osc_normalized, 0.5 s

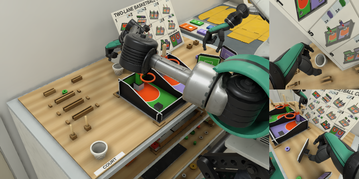R 424 -335 93, -21 40 -89, 89 45 0, 27, tips 15 17 124, 15 76 125, 7 44 74, -10 40 66, -21 39 60. L 673 65 79, -1 12 -99, -100 -9 -1, 52, tips 15 -1 124, 15 -92 126, 6 -43 74, -10 -40 66, -21 -39 60. Base. Camera -109 700 707, 57 -54 -62, -69 -72 0

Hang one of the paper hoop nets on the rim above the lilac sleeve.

[0.000, 0.000, 0.000, 0.000, 0.000, 0.000, 0.42, 0.000, 0.000, 0.000, 0.000, 0.000, 0.000, 0.000, 0.000, 0.000, 0.000, 0.000, 0.000, 0.000, 0.000, 0.000, -0.006, -0.019, -0.131, 0.005, 0.017, 0.001, -0.06, 0.000, 0.000, 0.000, 0.000, 0.000, 0.000, 0.000, 0.000, 0.000, 0.000, 0.000, 0.000, 0.000, 0.000, 0.000, 0.000, 0.000, 0.000]
